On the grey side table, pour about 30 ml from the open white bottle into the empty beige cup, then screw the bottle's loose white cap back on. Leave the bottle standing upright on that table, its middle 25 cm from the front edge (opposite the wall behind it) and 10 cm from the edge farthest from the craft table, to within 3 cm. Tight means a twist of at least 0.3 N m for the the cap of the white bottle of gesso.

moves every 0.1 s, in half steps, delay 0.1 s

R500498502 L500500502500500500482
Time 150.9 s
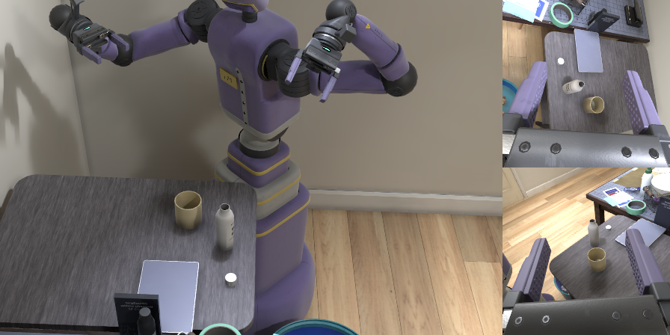C542 R426711576573507432431500427068e419746638 L529697524460550423410461521068e586714565

R504502499502502498500 L498506500502500500500
R507506495503504493500 L495514497504502497500
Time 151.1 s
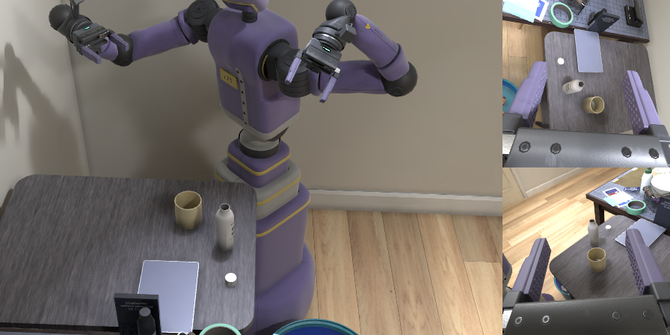C542 R426711576572507431431501428068e419747638 L529697524460550423410461521055e586714564

R512512488508510486500 L491526494505504495500
R516518479513516481500 L486536492509504492500
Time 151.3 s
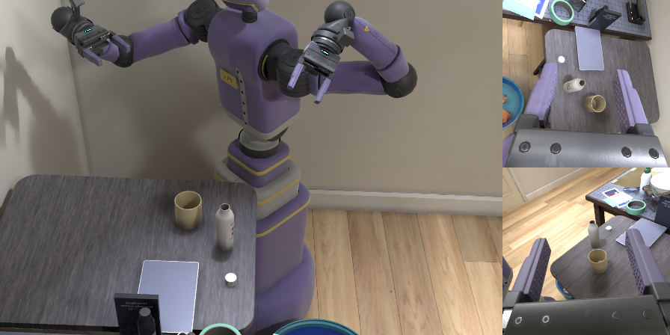C542 R427713574570505429429506430068e420749639 L528700523460553425410462521050e586715564

R519522472514518477500 L484544489513504492500
R521524470515520473500 L481552485512504490500
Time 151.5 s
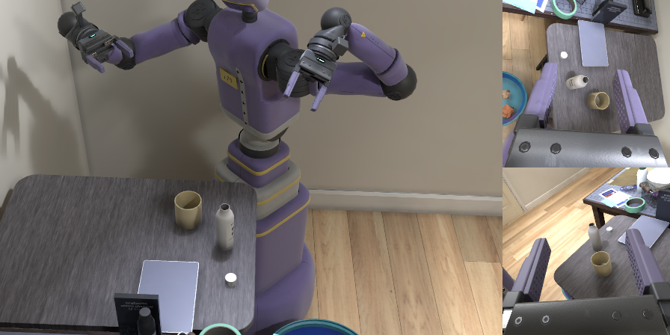C542 R430716570564503423424519438068e421752640 L525707521461559429409465521050e586715562

R521526470517520472500 L479558484514506489500
R521526470518520474500 L478562482516506487500
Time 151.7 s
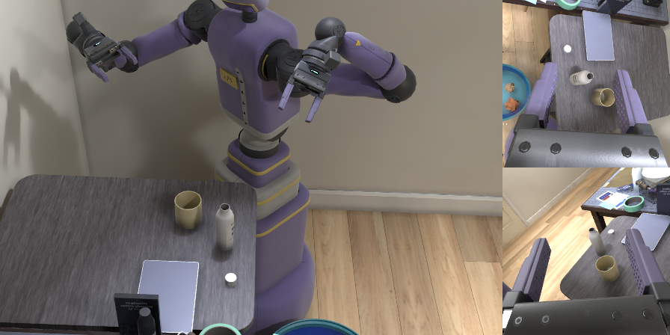C542 R432719566558502419422531445068e423755642 L522714518462564433408468521050e585715561

R521526470516520475500 L478562482516506487500
R521524470514520475500e494490532 L477560484516506489500
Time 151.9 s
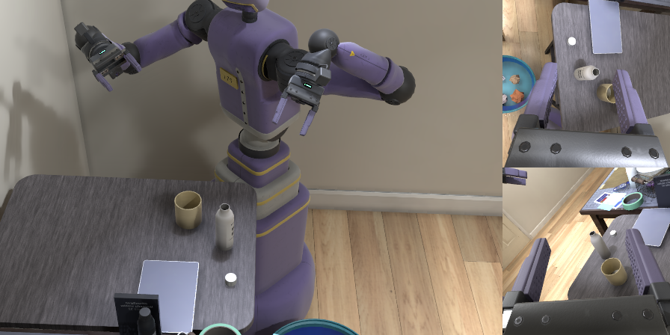C542 R434721563553502415422540452068e424757643 L520719516464569437407470521050e584715559

R521528472512520475500e476452559 L477560484516506489500
R515538473506522475500e476438557 L477562484514506487500
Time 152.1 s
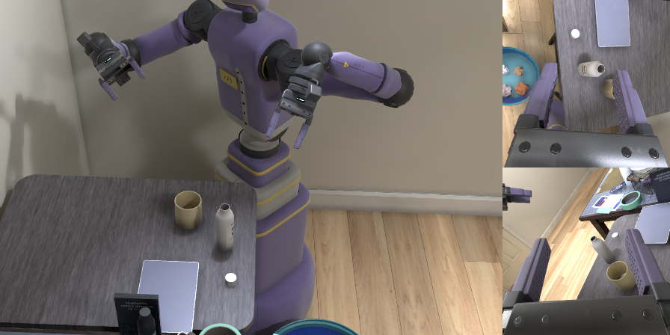C542 R436724559547501412423549459068e421752649 L518726514466574443406473521050e582715556

R509550474500526476500e488462535 L478562482514506487500
R508558474492528479500e502498512 L476562482516506489500
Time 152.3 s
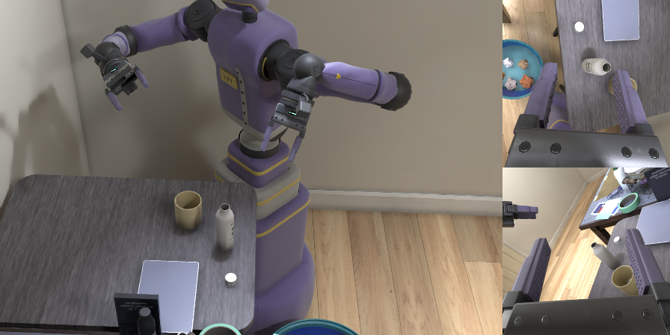C542 R437730556538497408425557467068e420747653 L515733512468579448405477522050e580716552

R509562472487528482500e507520495 L476564482516506489500
R511564474485528482500e515538481 L476562482516506487500
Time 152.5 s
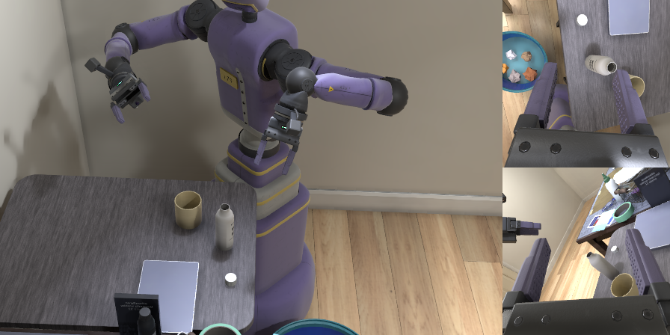C542 R438737552528489404426560472068e421749653 L512740509471584454405479523050e578717548

R520562476486526490500e520546474 L478560482516506487500
R532560476492524499500e518542466 L478562482516506487500
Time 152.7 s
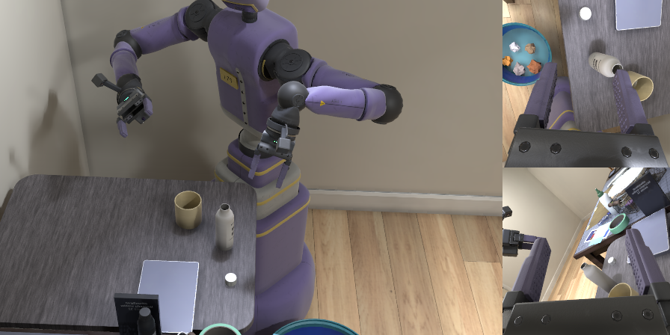C542 R440744549517483403426562476068e423754651 L509747507474588460405483524050e574719543

R549558477500518510500e511526459 L476562482516506487500
R565556480506512523500 L476560482514508489500
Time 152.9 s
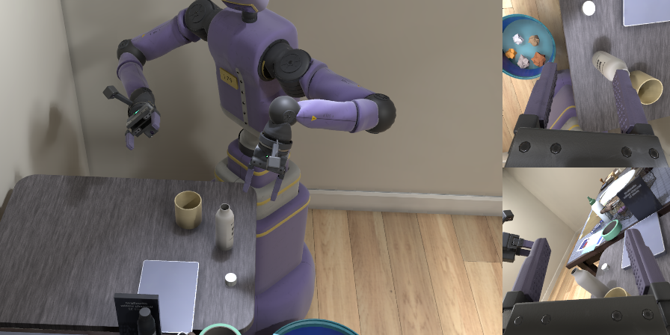C542 R446751546511483402422560481068e424758646 L507755505478592467404486526050e569723539

R576554482512510532500 L476560482514506489500
R580552481514508534500 L476560482516506487500
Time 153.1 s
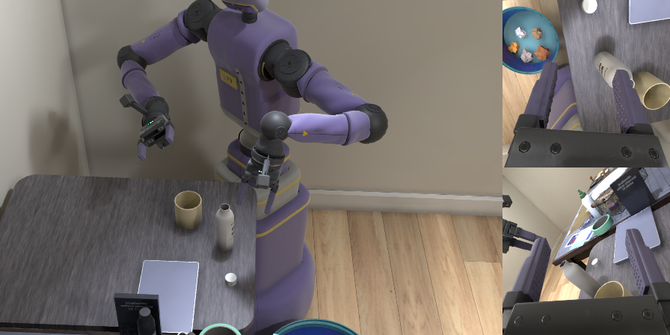C542 R454757544508488401415551487068e425758640 L504762502481594473405489527050e565727536

R582554481514508534500 L476560482516506487500
R582554481514508534500 L478560482514506489500
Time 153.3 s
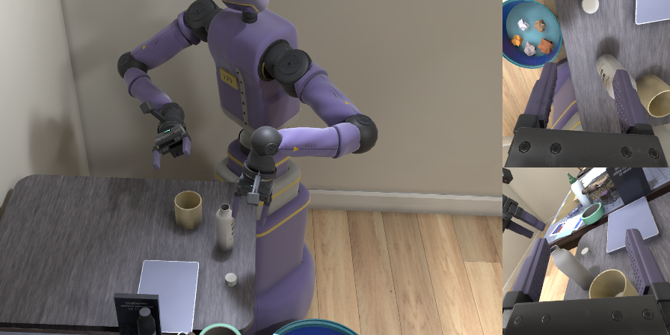C542 R465765540505496400407537494068e427760633 L501771499486597481405492530050e559732532

R582554481515506536500 L478558482514506489500
R580552483515506536500e548518430 L478556482514506487500
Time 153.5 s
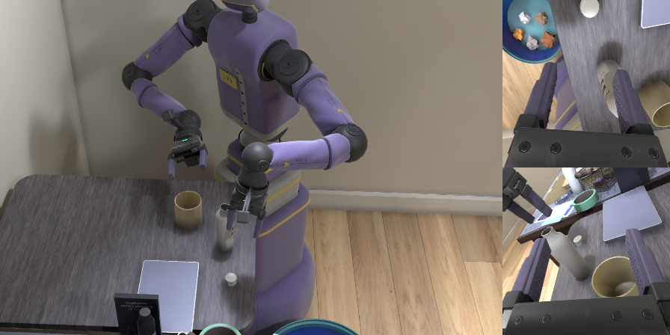C542 R472769538504501400404527497068e432763626 L499776498489598486405494531050e554736530

R578552482514508532500e555518433 L480552479512504490500
R571552479514508530500 L484544477511504492500
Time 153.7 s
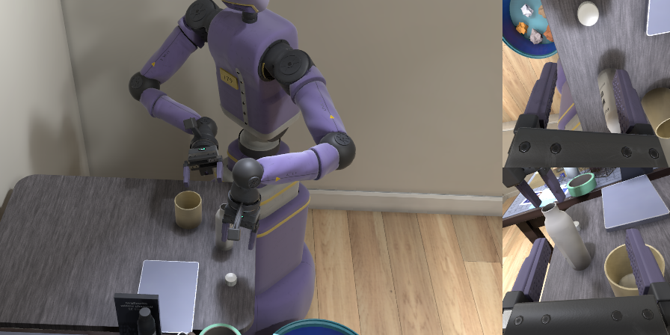C542 R483777535499507400401512502068e438765618 L496783494494600493406497533050e548739529

R558552475511504525500 L488536478511504492500
R539550470507502517500 L489528482509504492500
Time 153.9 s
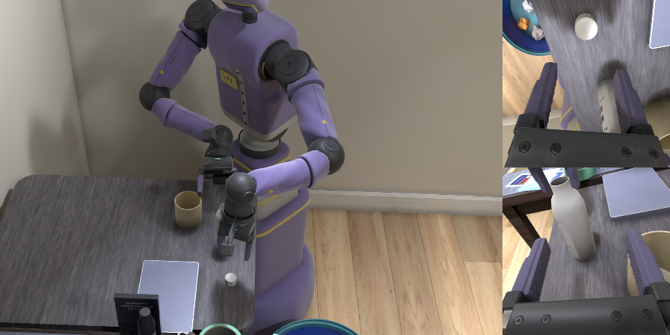C542 R488782533497510401400504504068e445768613 L495786492496600496406498534050e542741528

R519544472504502509500 L491522485505502493500
R506532479 L494514487503502495500
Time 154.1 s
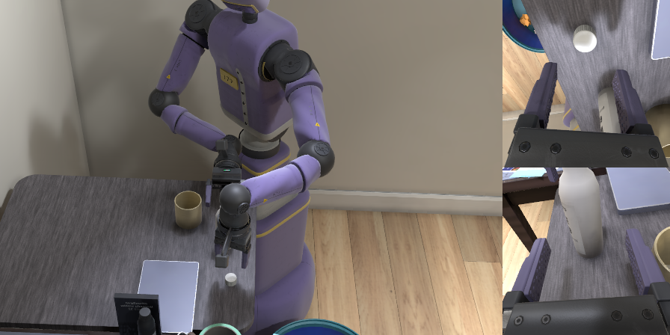C542 R490787529495511401400500505068e450769611 L494789490499600499406500535050e538742528

R500516488 L497508494
R497506496 L500502500500500500500
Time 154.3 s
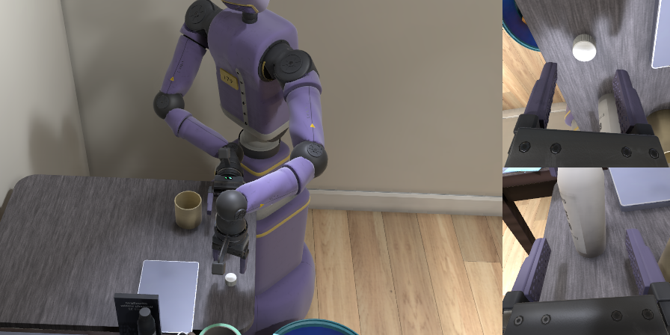C542 R491789527495511401400500505068e452770610 L494791489500600500407500536050e535743528

R498500502
hold
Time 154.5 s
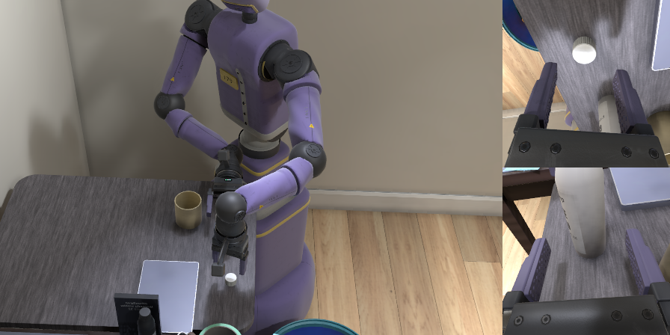C542 R490789527495512401400500505068e452770610 L494791489500600500407500536050e535743528

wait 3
R501496504 L501496506
L501496508
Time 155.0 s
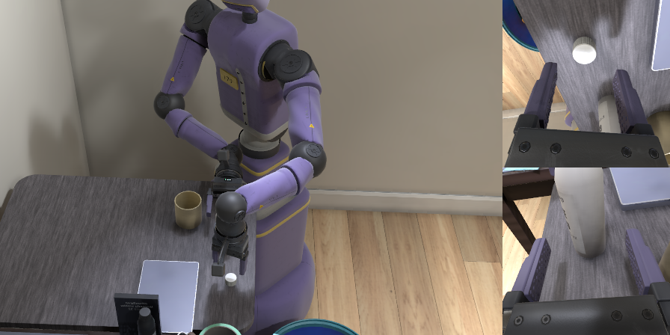C542 R490789527496512401400500504068e452770610 L494791489500600500407500536050e535743528

hold
hold
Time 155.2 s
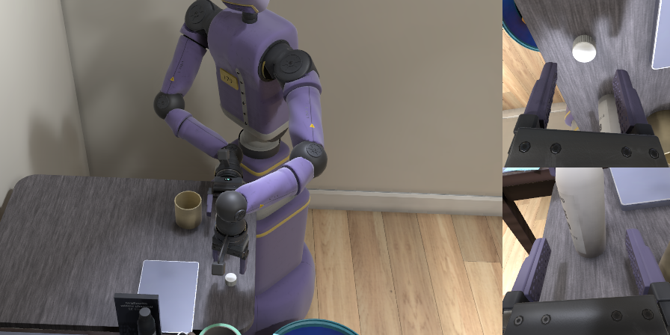C542 R490789527496512401400500504068e452770610 L494791489500600500407500536050e536743528

hold
R499500492 L501506504
R498502480e509488480 L503516504
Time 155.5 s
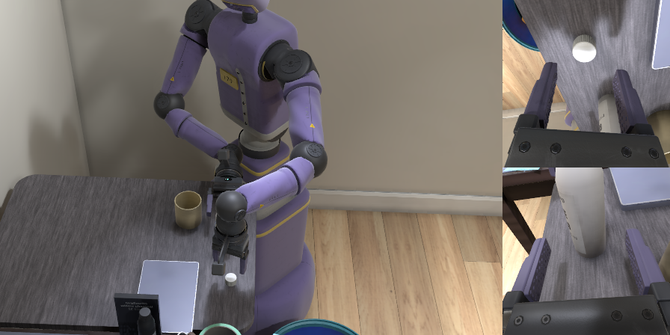C542 R490789526496512401400500505068e452770610 L494791489500600500407500536050e536743528

R497506464502500500500 L505528503
R497508450 L503536506
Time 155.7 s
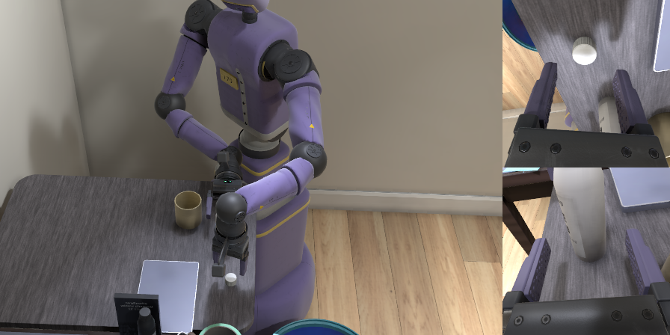C542 R490790523496512401400500504068e454768607 L494793489500600500407500536050e535744528

R499508451 L501536506
R499504460 L501530504
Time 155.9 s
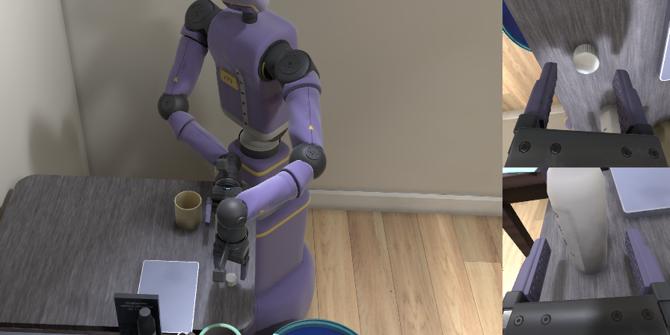C542 R490791516495512401400500505068e458767604 L494799489500600500407500536050e535746529

R499502472 L501520504500500500500
R499500486 L501512506
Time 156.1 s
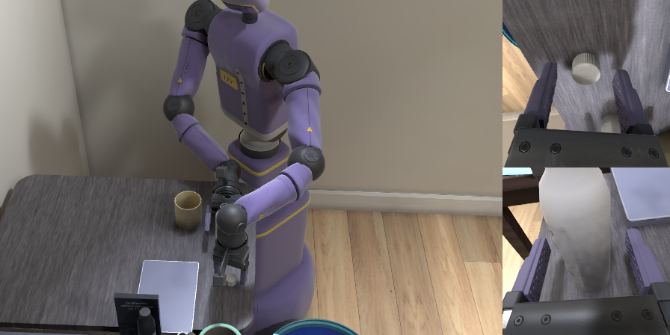C542 R490792512496513401400500505068e461766602 L494802489500600500407500536050e534747529

R499500496
L501498504
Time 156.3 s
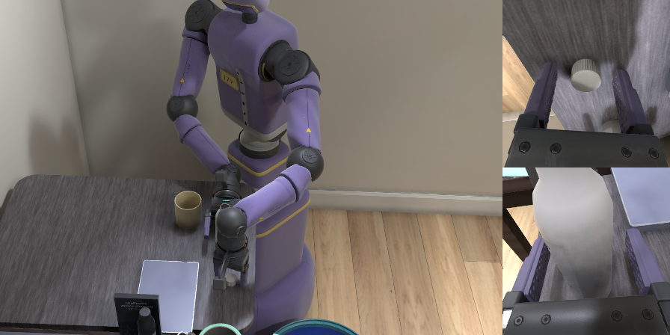C542 R490792511496513401400500504068e461766601 L494803489500600500407500536050e534747529

hold
R499496504500500500460 L501498504500500500460
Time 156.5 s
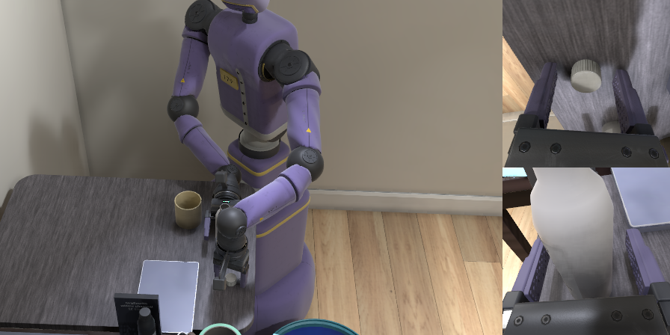C542 R490792511496513401400500504068e461766601 L494803489500600500407500536050e534747529

R499496504500500500460 L501498504500500500460
R501498504500500500460 L501496504500500500460
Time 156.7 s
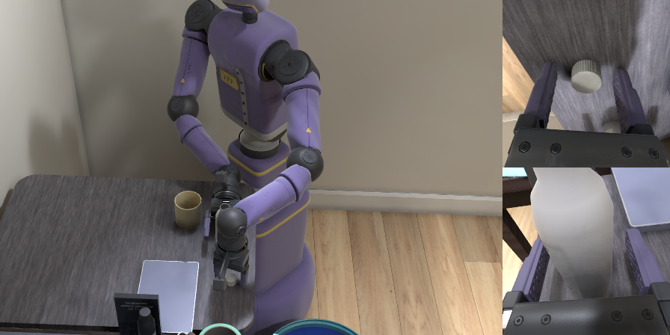C542 R489792511496513401400500505065e461766601 L494803489500600500407500536041e534747529

R501498504500500500460 L501496504500500500466
R501496504500500500460
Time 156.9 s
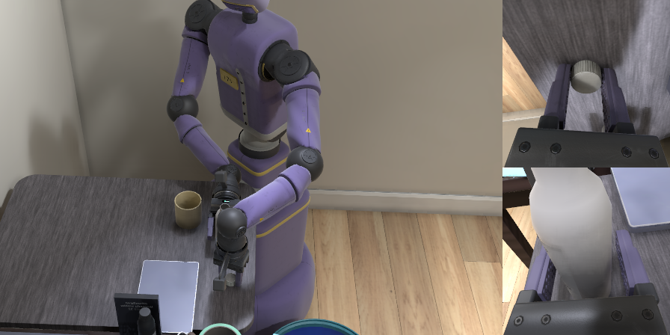C542 R490792511496513401400500505041e461766601 L494803489500600500407500536025e534747529

R501496504498500500490
R500496502498500500490
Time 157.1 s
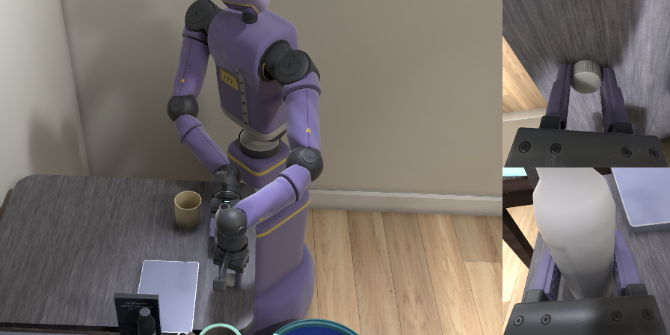C542 R490792511496512401400500505041e461766601 L494803489500600501407500536025e534747529

R501498504500500500490
R499498504
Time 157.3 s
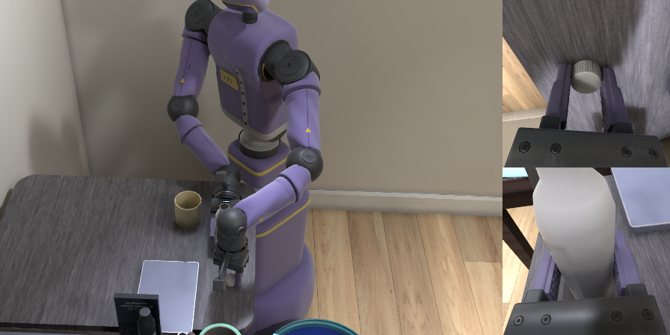C542 R490792511496512401400500504041e462766601 L494803489500600501407500536025e534747529

hold
hold
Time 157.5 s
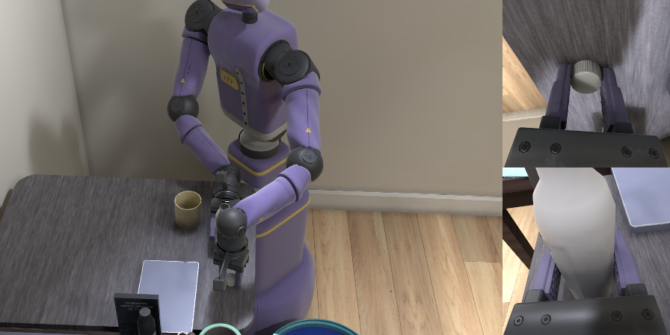C542 R490792511495513401400500505041e461766601 L494803489500600501407500536025e534747529

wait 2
R501488504 L501490504
R499478504 L501482504
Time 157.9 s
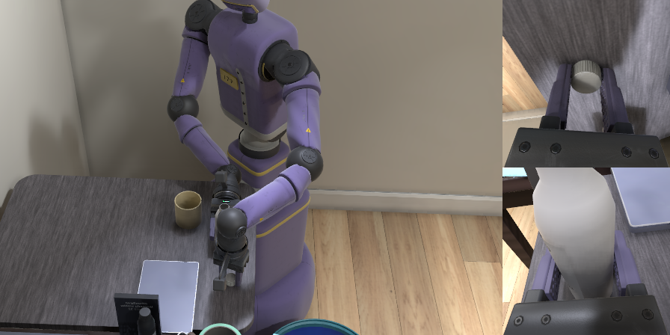C542 R490792511495513401400500505041e461766601 L494802489500600501407500536025e534747529

R493460507e477484494 L499474506
R486442511498500502500e462476495 L497468509498500502500
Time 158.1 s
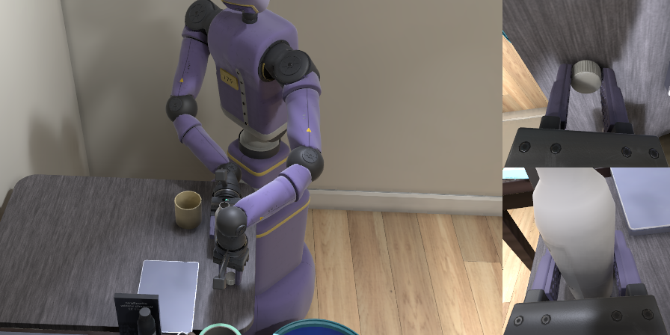C542 R489787511495513401400500505041e458764601 L494799489500600500407500536025e535746529

R474430515499500504500e451472499 L496460511499498504500
R465424519499500504500e443466502 L493454516501498504500
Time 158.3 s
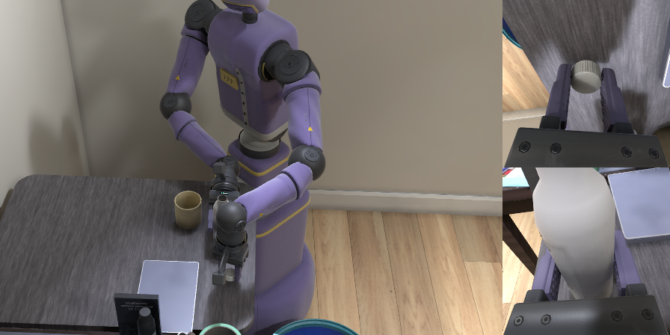C542 R487782512495513401400499505041e452761601 L494797490499600500407499536025e536745528

R452432525499500506500 L486448521501496506500
R440448529499502508500 L480444526502494510500
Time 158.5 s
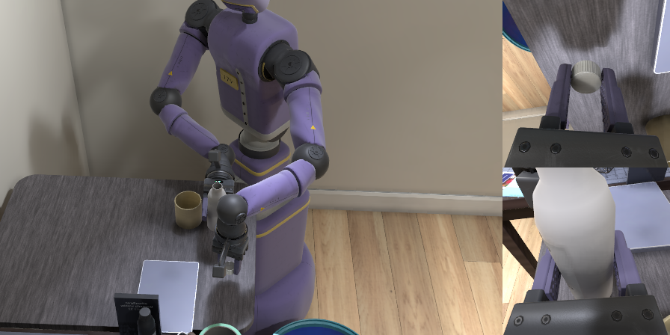C542 R483774515495513401400497504041e445758603 L493791491497600500406497535025e538743528

R429468535498502511500 L477444529500494512500
R420484539498502513500e439478544 L475442529501494514500
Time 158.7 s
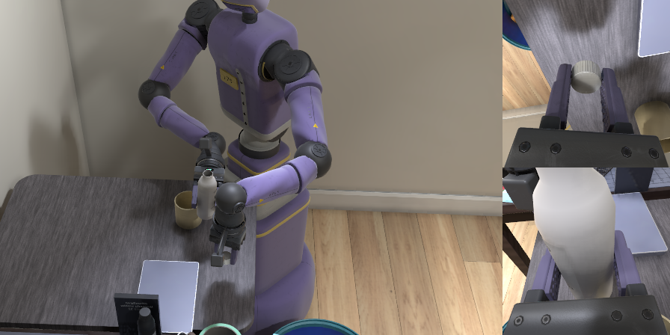C542 R476770518494513401400494505041e438756607 L490785494493600500406493532025e539742528

R414494540500502512500e442476549 L475442531503494514500
R416504540500502512500e451484554 L474442533503494514500
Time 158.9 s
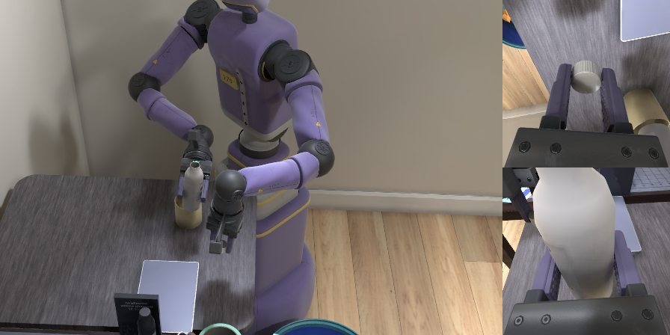C542 R466769522493512401401489505041e432753613 L487779497488599500405488530025e540740527

R427522536500502510500e467498551 L474442533501492514500
R439540532499502508500e484512544 L473442531501494514500
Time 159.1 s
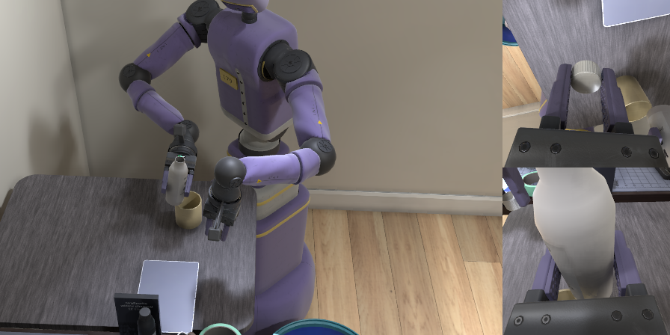C542 R457770527492512401401484506041e428752619 L484772500483598500405483528025e540739527

R452556525499502508500 L472446534501494514500
R465564519500500510500 L468450536501492516500
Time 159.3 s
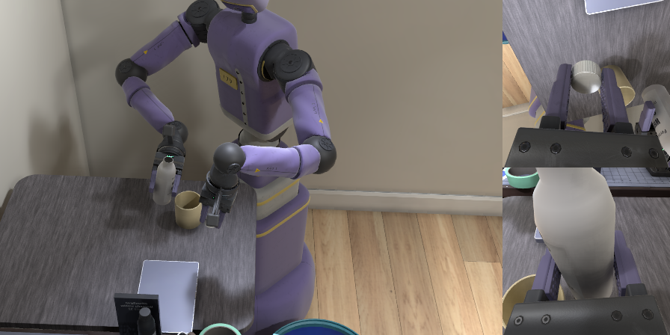C542 R451775529491511401402481507041e427755623 L481766504477597499406478525025e540738527

R476552515501500518500 L466456539501492518500
R486534511502500524500 L464460539501492518500
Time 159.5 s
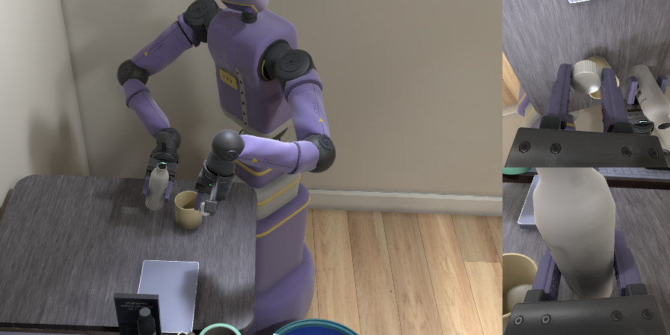C542 R447784531490511401404474506041e428758625 L477760508470595498407471521025e539737527

R493516505503500530500 L461466544502490520500e489496498
R496504503502500534500 L458474548502490522500
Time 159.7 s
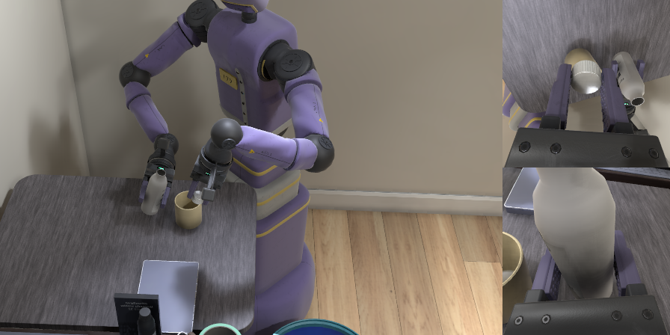C542 R447786532490511401406467506041e429759625 L473757512465594498408466519025e539737527

R498496502503502536500 L458480548500490522500
R501496504503502536500 L458484546500490522500
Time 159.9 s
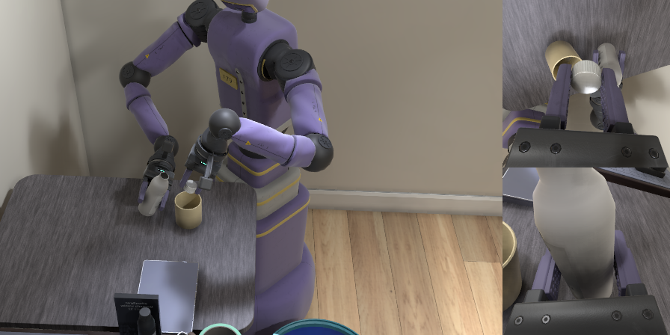C542 R446786532488511401412454506041e429758624 L469754517457590496410458515025e538737527

R503494504502500534500e499488484 L463486541502492520500
R502494502502500532500 L468488536501492516500
